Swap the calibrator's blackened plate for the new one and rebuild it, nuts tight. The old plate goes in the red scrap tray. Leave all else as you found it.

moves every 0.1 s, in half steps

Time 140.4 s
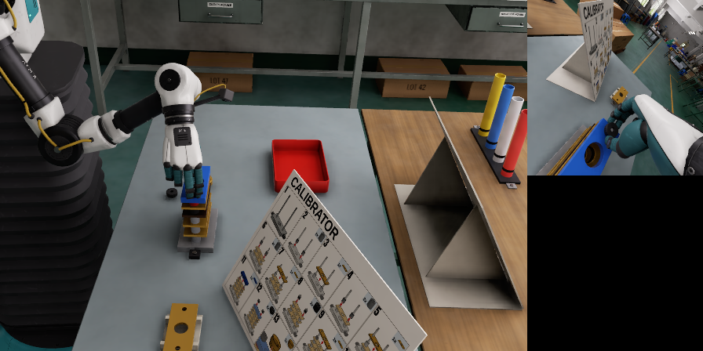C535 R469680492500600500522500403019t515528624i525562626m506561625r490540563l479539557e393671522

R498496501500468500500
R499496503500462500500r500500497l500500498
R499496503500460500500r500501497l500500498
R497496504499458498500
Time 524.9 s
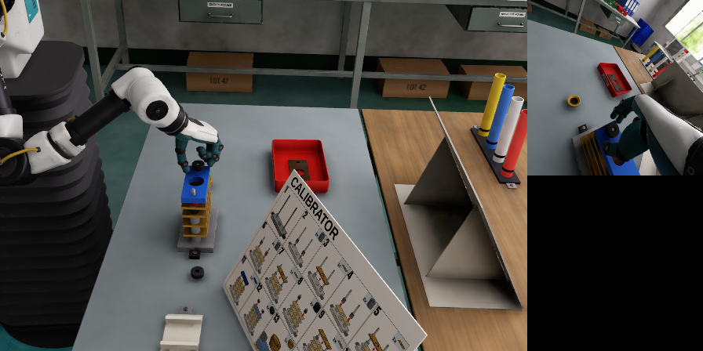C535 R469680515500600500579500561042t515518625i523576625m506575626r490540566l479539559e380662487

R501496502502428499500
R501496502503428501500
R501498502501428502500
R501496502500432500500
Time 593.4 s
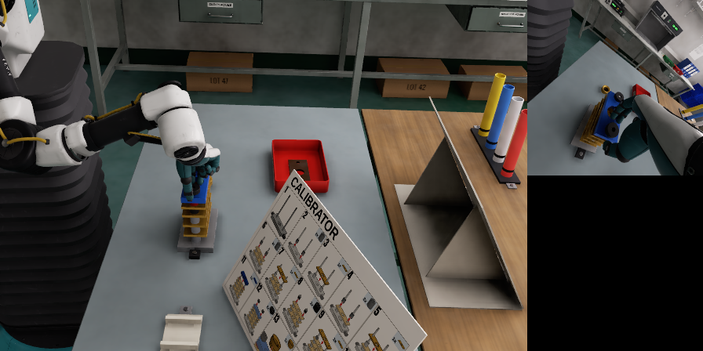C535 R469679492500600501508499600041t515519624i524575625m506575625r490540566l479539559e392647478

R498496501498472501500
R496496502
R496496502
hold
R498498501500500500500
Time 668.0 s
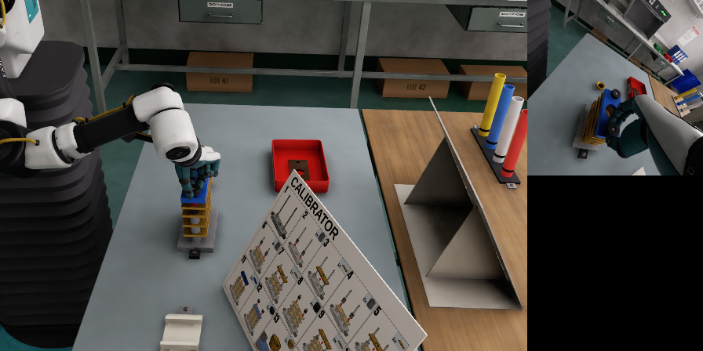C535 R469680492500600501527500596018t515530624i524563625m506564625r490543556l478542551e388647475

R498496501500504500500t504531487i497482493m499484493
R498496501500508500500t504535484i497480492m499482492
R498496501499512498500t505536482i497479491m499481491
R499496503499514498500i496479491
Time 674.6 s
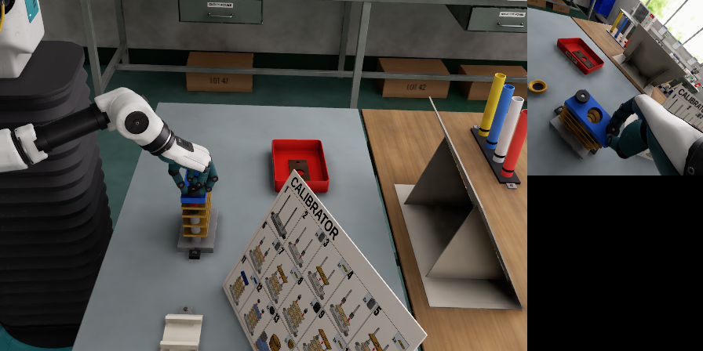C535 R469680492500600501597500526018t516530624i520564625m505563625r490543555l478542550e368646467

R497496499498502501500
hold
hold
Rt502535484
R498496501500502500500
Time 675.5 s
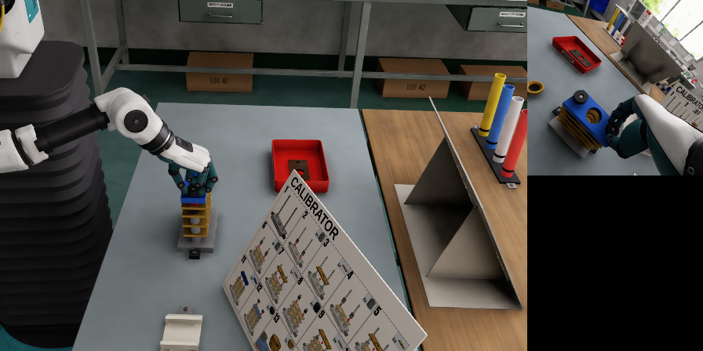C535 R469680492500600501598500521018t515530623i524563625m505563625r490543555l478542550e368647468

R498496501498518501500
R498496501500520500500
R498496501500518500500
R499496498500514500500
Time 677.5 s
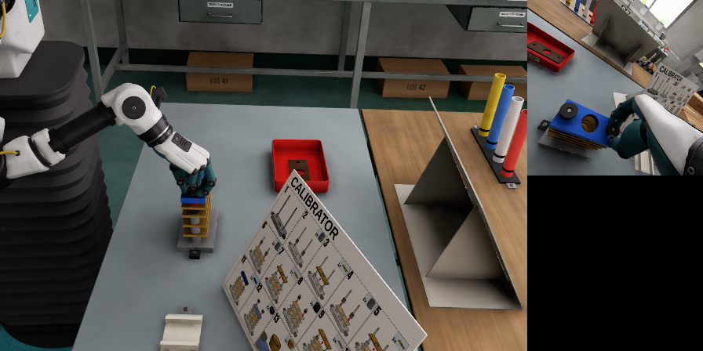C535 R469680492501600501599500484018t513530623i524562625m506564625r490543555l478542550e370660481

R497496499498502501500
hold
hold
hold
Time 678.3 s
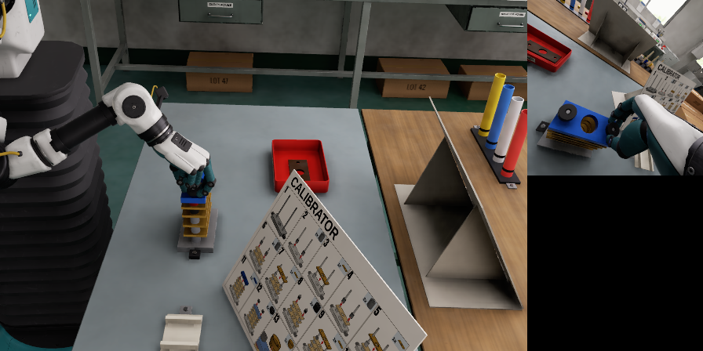C535 R469680492501600500598500480018t514530624i524562625m506564625r490543555l478542550e370661483

R497496499498518501500
R497496499500520500500t510536483i496477490
R497496499500520500500
R497496499500518500500
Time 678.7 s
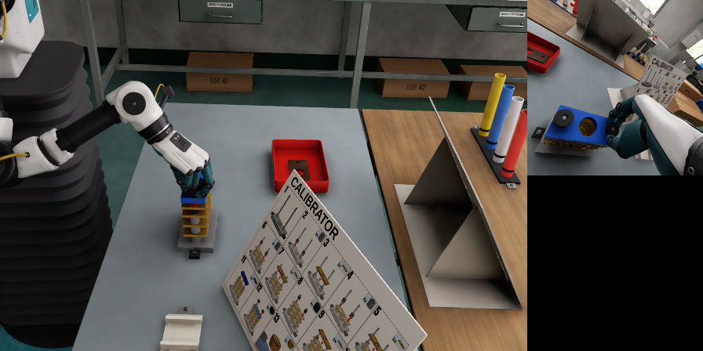C535 R469680492501600501595499468017t514530624i528560625m506564625r490543555l478542550e372665488

R498496501498512501500t510537482i492477489
R499496503498508501500
hold
Ri497476489m500484493
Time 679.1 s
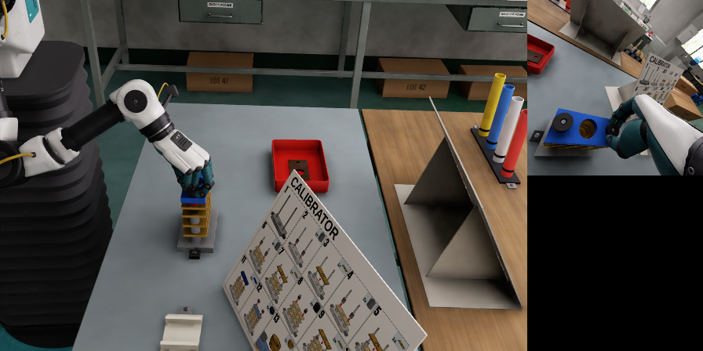C535 R469680492501600500593500464018t515529624i521563625m505562624r490543555l478542550e374667491

hold
R497496499500502500500
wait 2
R497496499500504500500
R497496499500510500500
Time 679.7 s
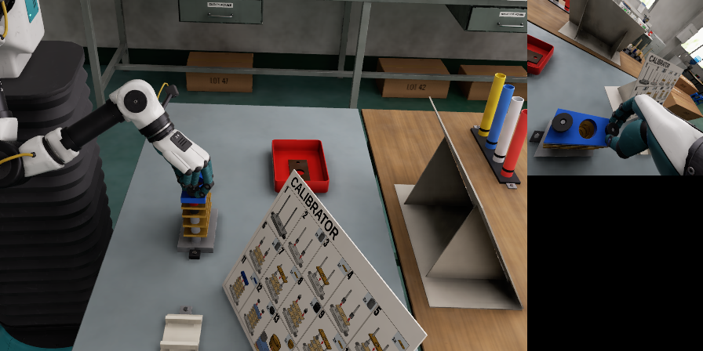C535 R469680492501600501593500463018t516529624i522563625m505562625r490543555l478542550e374667491

R496496502498514501500
R496496502498516501500
R496496502498520501500t507537482
R496496500500520500500
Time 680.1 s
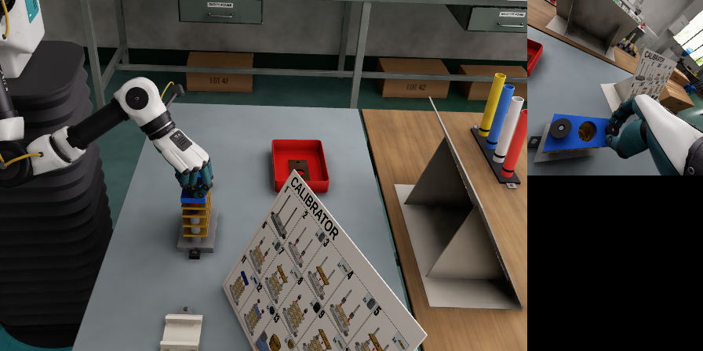C535 R469680492501600500588500453018t515529624i522563625m505563625r490543555l478542550e375669496

R497496499500520500500
R496496500501516502500
R496496500499512503500
hold
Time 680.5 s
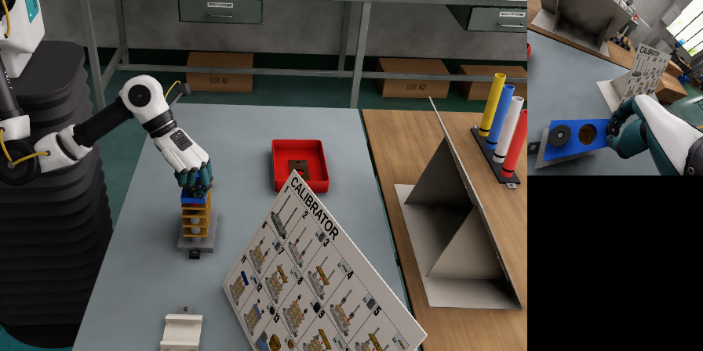C535 R469680492500600500584500446018t514529624i522563625m505563625r490543555l478542550e378671500

R496496500498504501500
hold
R496496500500502500500
hold
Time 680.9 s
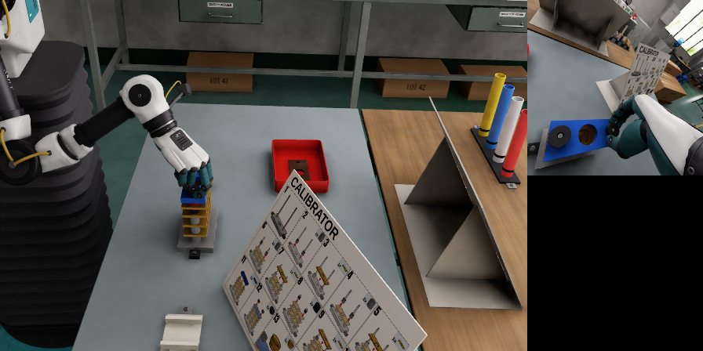C535 R469680492500600500584500445018t514529624i522563625m505563625r490543555l478542550e378671501

hold
R496496500500504500500
R496496500500506500500
R496496500500512500500
R496496500498516501500
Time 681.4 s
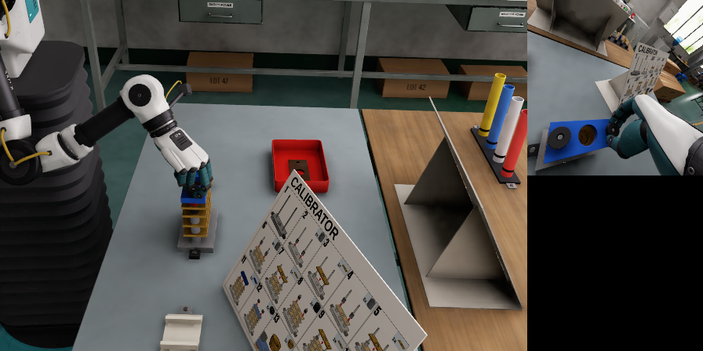C535 R469680492501600501582500443018t514529624i522563625m505563625r490543555l478542550e378671502

R497496499498520501500
R497496499498520501500
R496496500500520500500
R495496498500518500500i498477490
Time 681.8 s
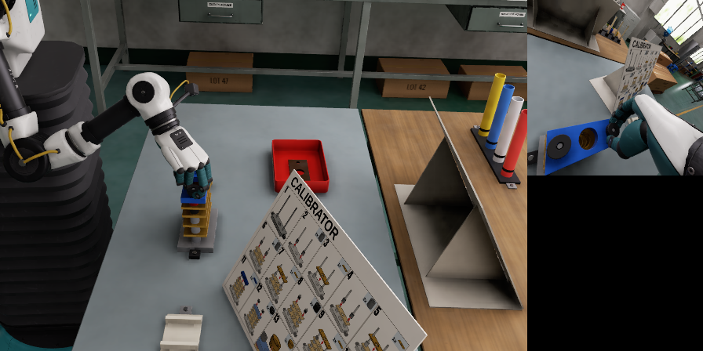C535 R469680492501600500576500435018t513529624i522563625m505563625r490543555l478542550e381672507

R495496498501514502500
R495496498499510503500
hold
hold
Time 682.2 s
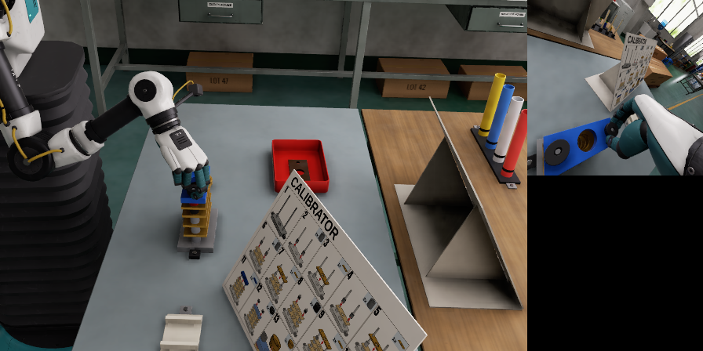C535 R469680492500600500571500429019t514529624i519564625m505561625r490543555l478542550e382673509

R497496504500502500500t508538482m500486494
hold
hold
R497496504500504500500
R499496503500506500500
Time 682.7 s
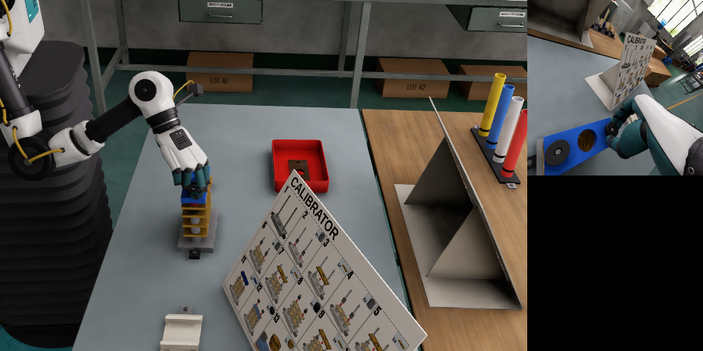C535 R469680492500600500570500428019t513529624i519564625m505562625r490543555l478542550e382673509

R499496503500510500500
R497496504500514500500
R497496504500518500500
R496496502500520500500
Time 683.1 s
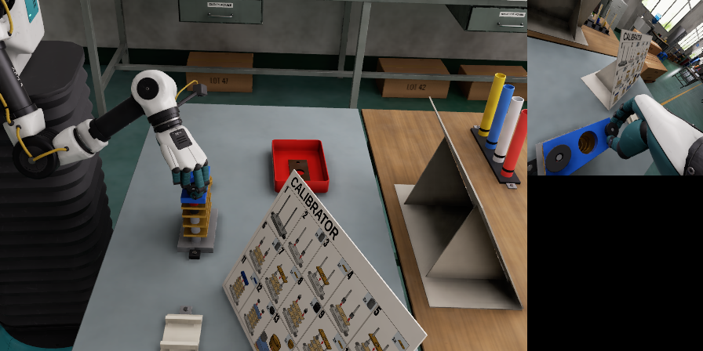C535 R469680492500600500564500423018t512529624i519564625m506562625r490543555l478542550e384673512

R496496502500520500500
R496496502500518500500
R496496502500514500500
hold
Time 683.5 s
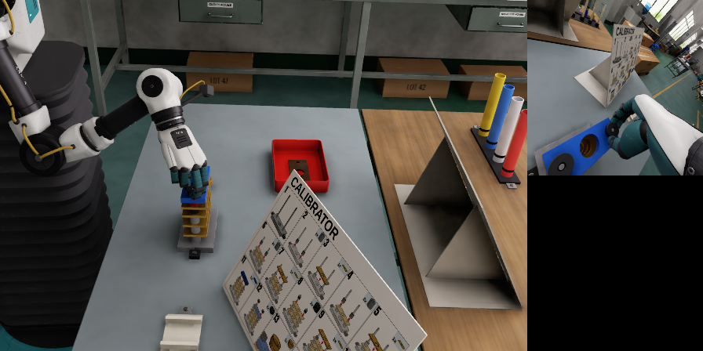C535 R469680492500600500555500417018t510530623i520564625m506562625r490543555l478542550e386673515

hold
R496496500500506500500
R496496500500508500500
R496496500500512500500
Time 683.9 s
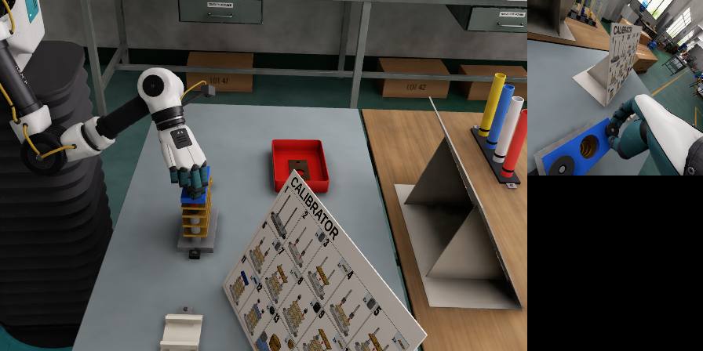C535 R469680492501600500553500415018t509530623i520564625m506562625r490543555l478542550e386673516

R498496501501514502500t514537482m500485492
R498496501501518502500
R499496503500520500500
R500496504500520500500
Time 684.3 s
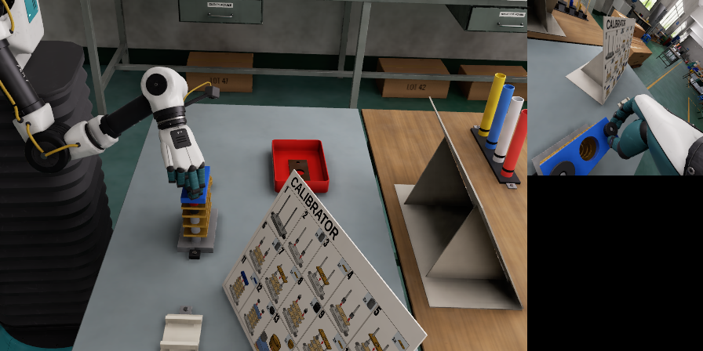C535 R468680492500600500544500410017t511530623i519564625m507561624r490543555l478542550e388673518

R502496504500518500500
R502496504500512500500
R503496505500508500500t514537482m498488495
hold
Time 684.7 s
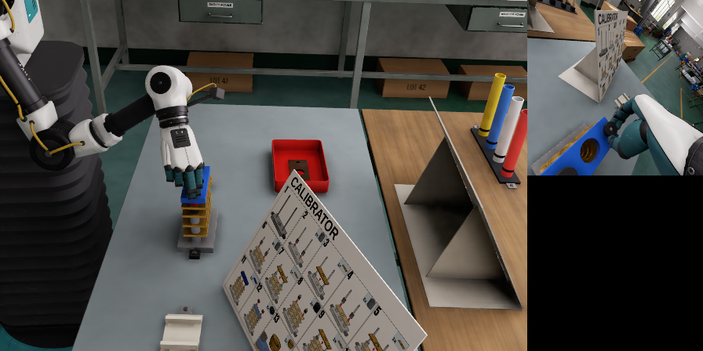C535 R468680491500600500536500407015t511531623i519564625m506559623r490543555l478542550e390672520

Ri501475489m499490496
Rm501493497
hold
hold
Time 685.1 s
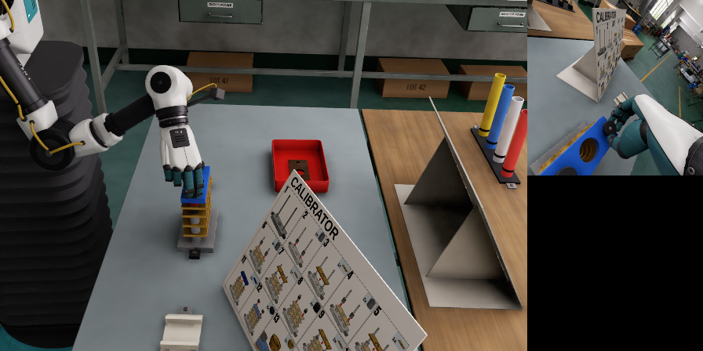C535 R467680491499600500535500406013t512531623i525564625m506556623r490543555l478542550e390672520

Rt507519494i497487496m499497499
Rt499500500i499500500m499500500
R509496505t499498500i499502500m499502500
Rt500496500i500504500m500504500
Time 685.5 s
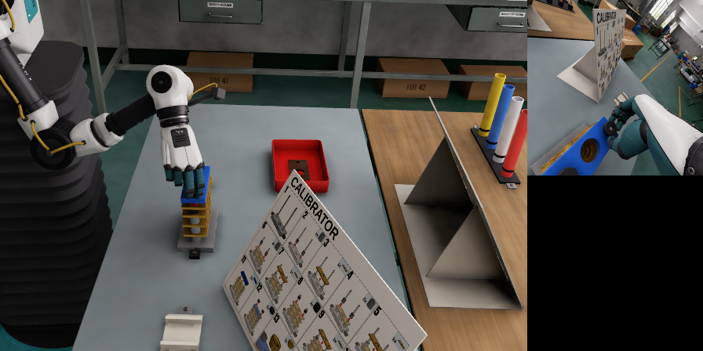C535 R468680492499600500535500406018t510528623i524566626m505558623r490543555l478542550e390672520

Rt502491500i500510500m500513501r500499502l500499501
Rt504487500i500512499m501519501r500498506l501498505
R502496504t504489501i500507500m502519501r500499504l500499504
Rt502496501i500502500m501508501r500498504l501498504
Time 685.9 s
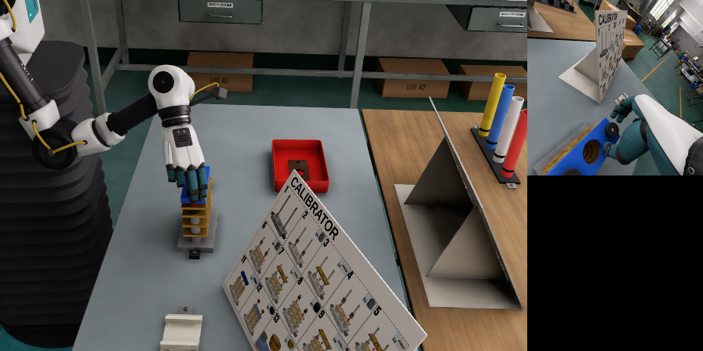C535 R469680492500600500535500406044t514517624i524577625m506576624r490541560l478540554e391672520

Rm501500501r500499505l500499504
Rl501499504
Rr500501503
Rr500500502l500500502
hold
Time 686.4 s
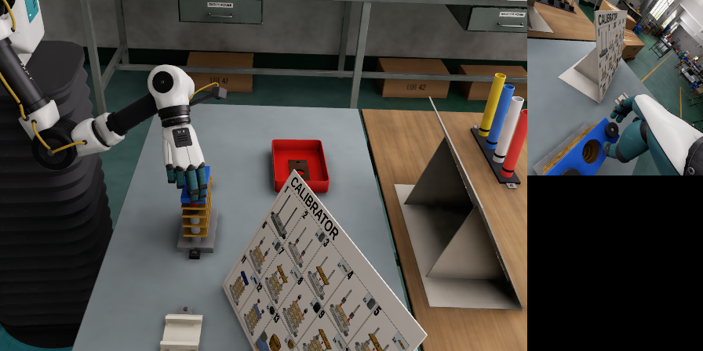C535 R469680492500600500535500406044t515517624i524576625m507576625r490540566l479539559e391672520

hold
R498484501499498498500
R496472502499494498500
R498460505500490500500
R497462508500490500500
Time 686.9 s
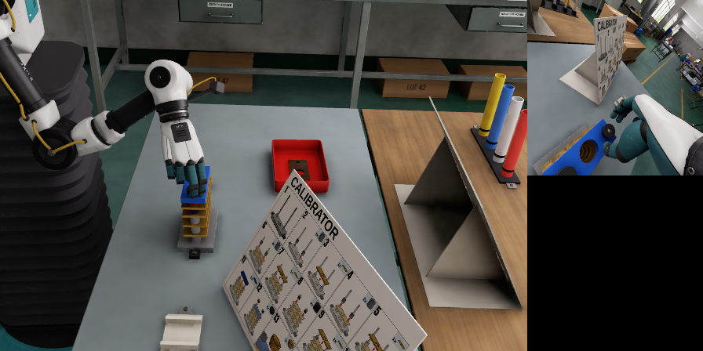C535 R468676492500600500538500408044t515517624i524576625m507576625r490540566l478539560e392672519

R499472507500492500500
hold
R499494503
hold
hold
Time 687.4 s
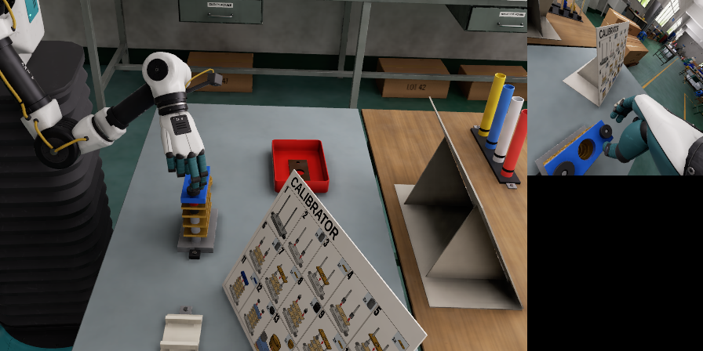C535 R469673493500600500542500409044t515517624i524576625m507576625r490540566l478539560e393671519

R499494507500488500500t500491500i500509500m500509500
R498490514500476500500
R498490523500466500500
R498492528500462500500
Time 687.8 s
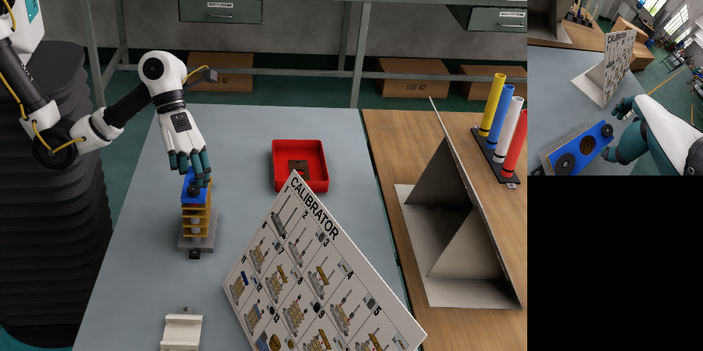C535 R469672495500600500553500415060t515509624i524585625m507584625r490540566l478539560e391672519

R498496532500460500500
R498496532500458500500
R498496532500458500500
R500496531500458500500
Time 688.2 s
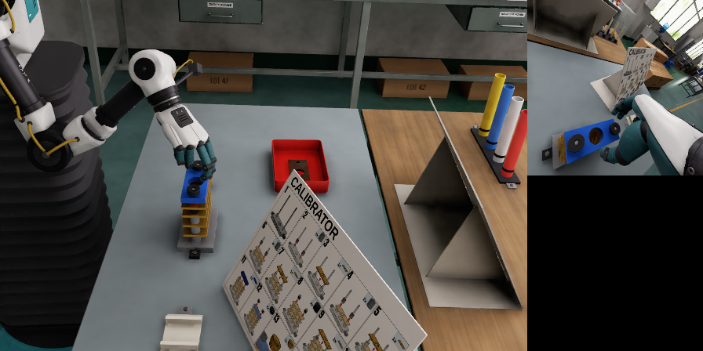C535 R469672501500600500575500433062t514508624i524585625m507585625r490540566l478539560e388673518

R500494531500460500500
R500494531502458499500
R498494532502458499500
R500494531500458500500
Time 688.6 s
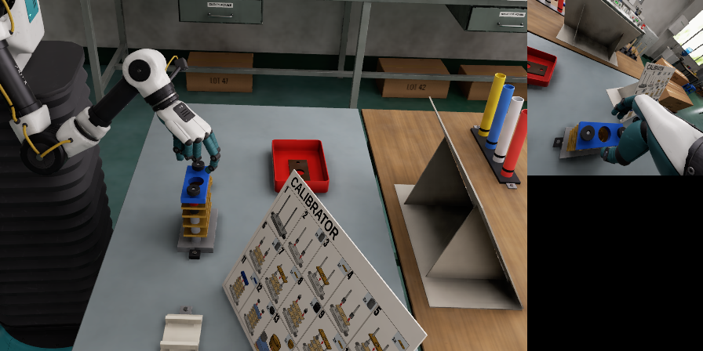C535 R469672506500600500590500457062t514508624i524585625m507585625r490540566l478539560e385674516

R501494533499458498500
R501496533500460500500
R500496540502460499500
R499494547502458499500
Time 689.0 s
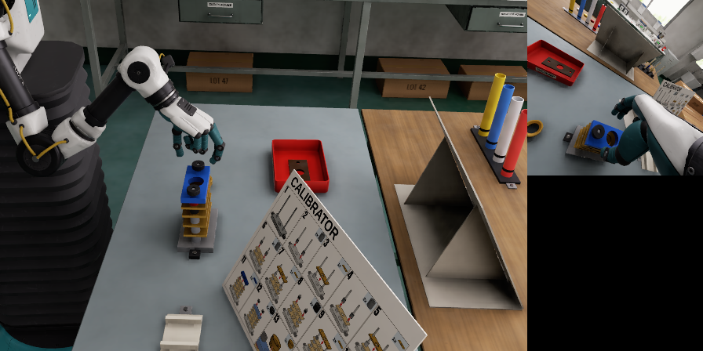C535 R469671513500600500599500484062t514508624i524585625m507585625r490540566l478539560e384674514

R497496557502458499500
R497498562500458500500
R496498564500458500500
R497498566500458500500
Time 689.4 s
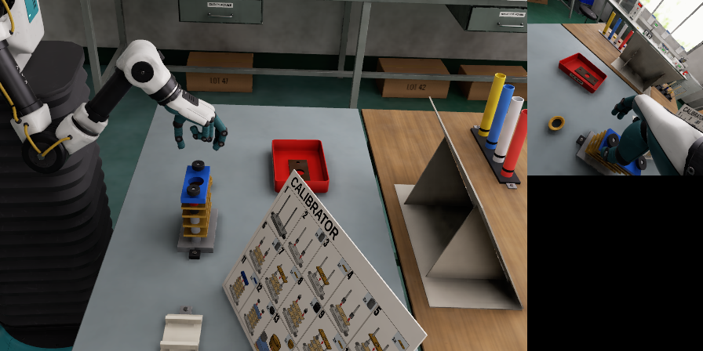C535 R469671524500600500599500512062t514508624i524585625m507585625r490540566l478539560e385674520

R498498563500458500500
R498500563500460500500
R497506557500462500500
R497516553502464499500
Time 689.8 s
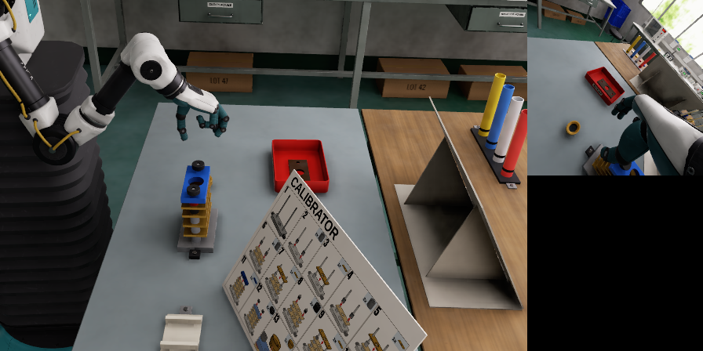C535 R469672534500600500593500536062t514508624i524585625m507585625r490540566l478539560e388675529

R498534546500470500500
R497550539500478500500
R497562535500482500500
R495566531500484500500
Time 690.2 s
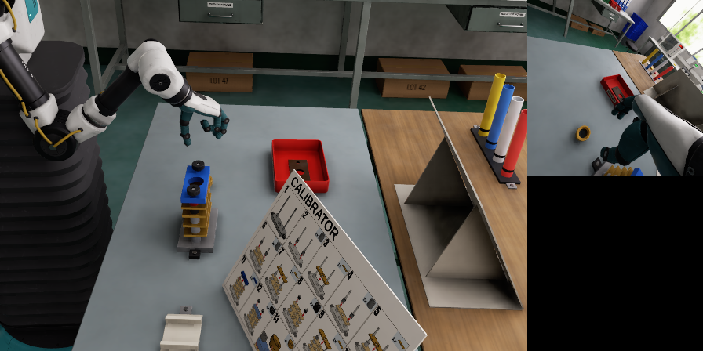C535 R469679543500600500585500553062t514508624i524585625m507585625r490540566l478539560e384676535

R494568529500484500500
R494566525500484500500
R497556517502488499500
R501544511
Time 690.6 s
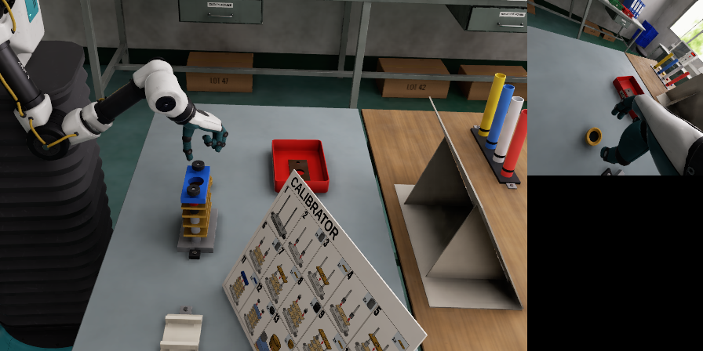C535 R468693548500600500578500562062t514508624i524585625m507585625r490540566l478539560e379678538

R500536504500498500500
R499534503
R497532504
R497532504
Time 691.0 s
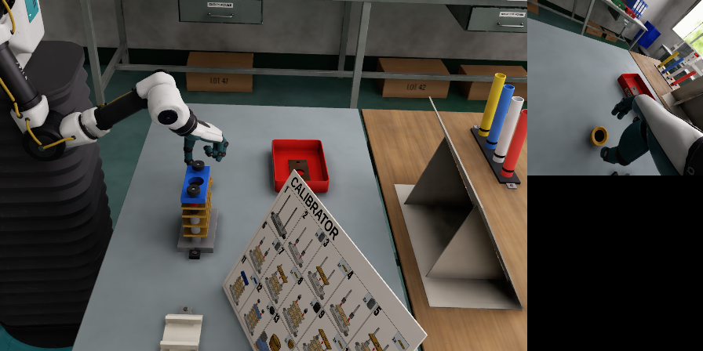C535 R468702549499600500577500564062t514508624i524585625m507585625r490540566l478539560e377678538

R497528504
R499522503
R498512501
hold
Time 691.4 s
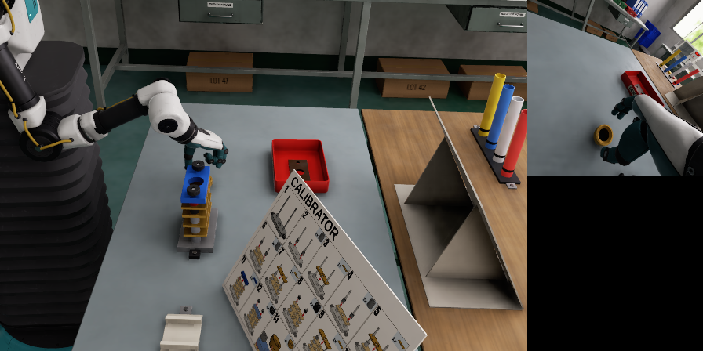C535 R468707549500600500577500564062t514508624i524585625m507585625r490540566l478539560e375679538

hold
hold
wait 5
R499506503
R499514503
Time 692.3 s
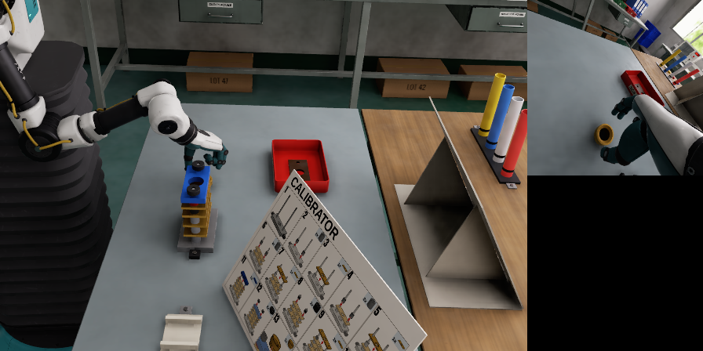C535 R468708549500600500577500563062t514508624i524585625m507585625r490540566l478539560e375679538

R499518503
R500518500
R498518501
R498520501
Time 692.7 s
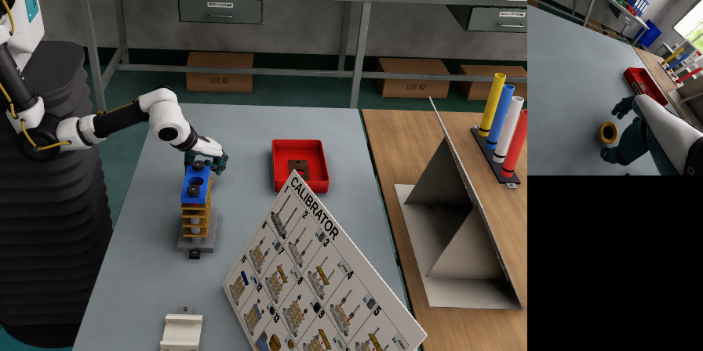C535 R468712549499600500577500563062t514508624i524585625m507585625r490540566l478539560e374679537

R499518503
R498516501
R498508501
hold
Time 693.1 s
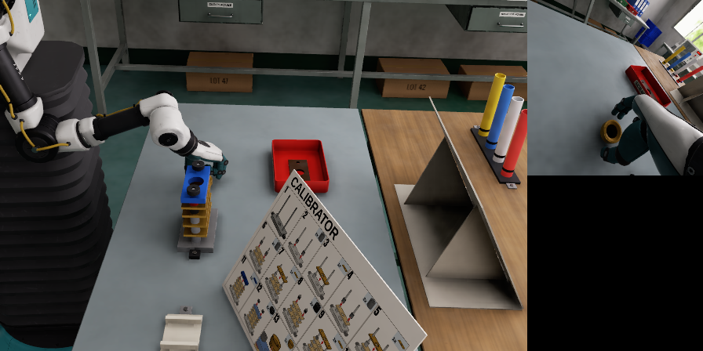C535 R468715549500600500577500563062t514508624i524585625m507585625r490540566l478539560e374679537

hold
R498498501t501507500i500495500m500495500
hold
Ri500495500m500495500
Rt500504500i500495500m500495500
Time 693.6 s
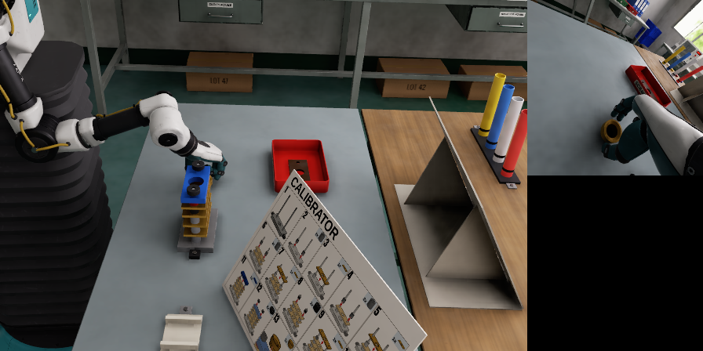C535 R468715549500600500577500563050t515515624i524580625m507580625r490540566l478539560e373679537

Rt500504500i500495500m500495500
Ri500495500m500495500
Rt500504500i500495500m500495500
Rt500504500i500495500m500495500
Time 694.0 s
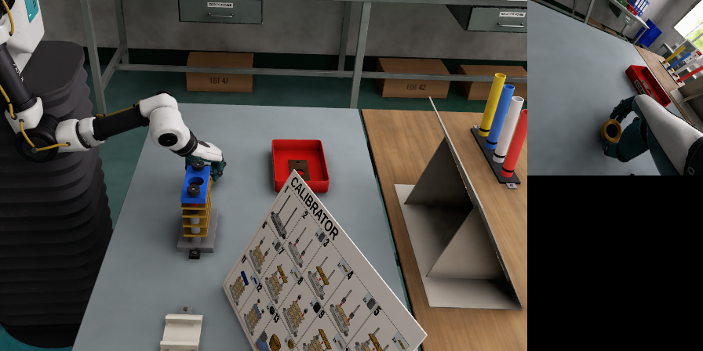C535 R468715549500600500577500563040t515518625i524573625m507573625r490540566l478539560e373679537

Rt500499500i500495500m500495500
Ri500495500m499500500
Rt500506499i500498499m500498499
Rt501514498i499498499m500497499r500500497l501501498
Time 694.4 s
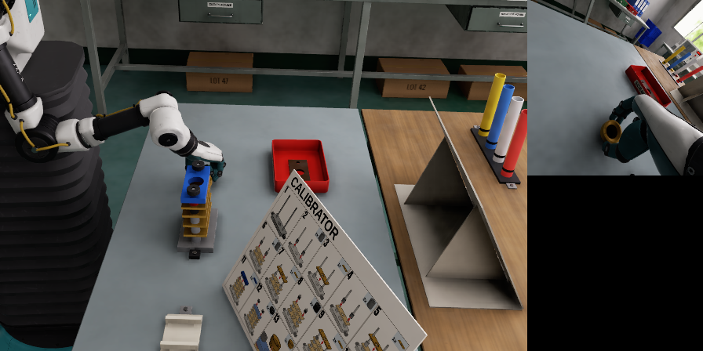C535 R468715549500600500577500563038t515518624i524571625m506572625r490540566l478539560e373679537

Rm500496499
Rt500509499r500500497l501500497
Rt500509498i500495499m500495498r500500497l500500497
Rr500500497
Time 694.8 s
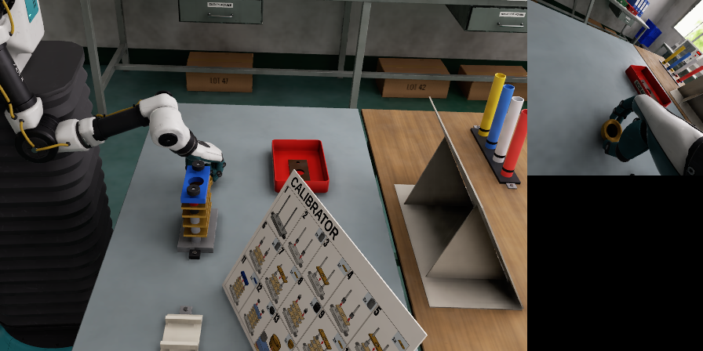C535 R468715549500600500577500563037t515520624i524572625m506572625r490540562l479539556e373679537

Rr500500497l500500498
Rr500500497l500501498
R501492502
R501482502r500501498l500501498
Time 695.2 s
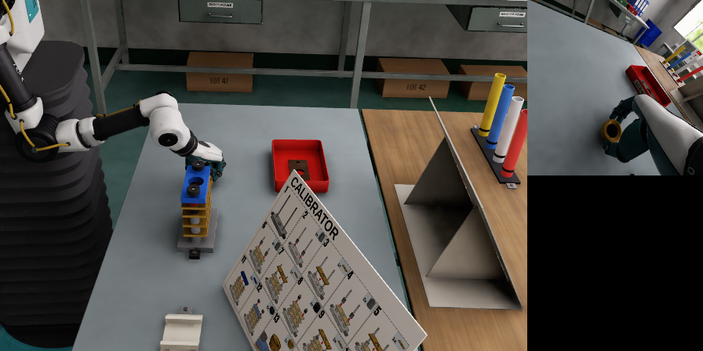C535 R468715549500600500577500563037t515520624i524571625m506572625r490540559l479540553e373679537

R501466502
R498452501
R498442501r500501498l500501498
R498438501t501511499m500494499
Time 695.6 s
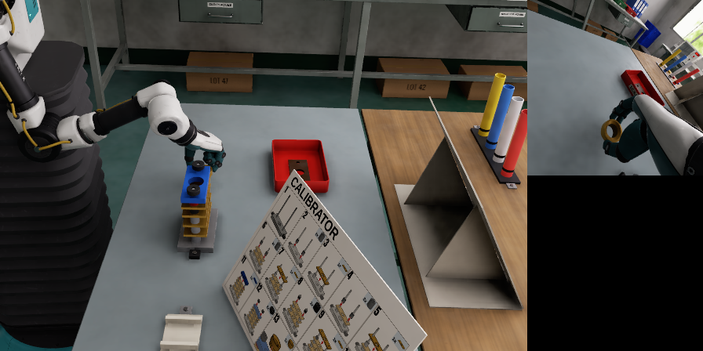C535 R468706548500600500577500563037t515520624i524571625m506572625r490541557l478541552e375679537

R500436500t501513498i499495499
R500436500t501514498i499494499m499493498r499502499
R499434494500504500500
R498430487500512500500
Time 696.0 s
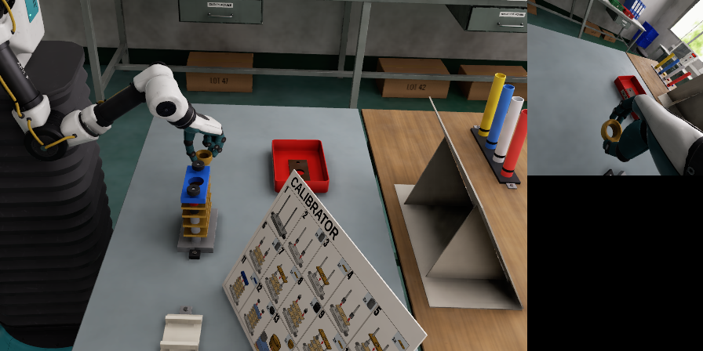C535 R468694547500600500578500562036t515520624i524571625m506572625r490543556l478542551e379678537

R499426480500518500500
R500422478500520500500
R501422475500522500500
R501420475500522500500
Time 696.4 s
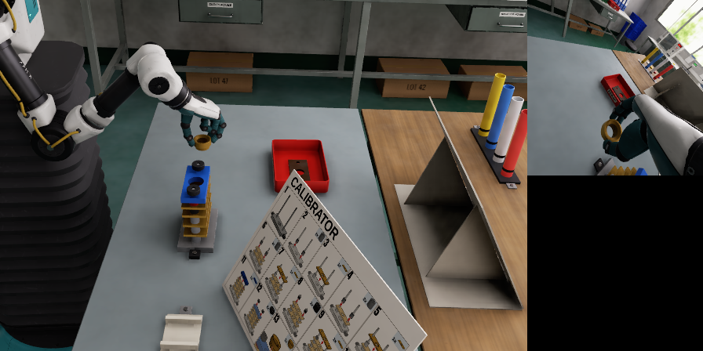C535 R468679542500600500586499550036t515520624i524571625m506572625r490543556l478542551e384676535

R502426468500524500500
R500440455500526500500
R500460442498528501500
R499478434498526501500
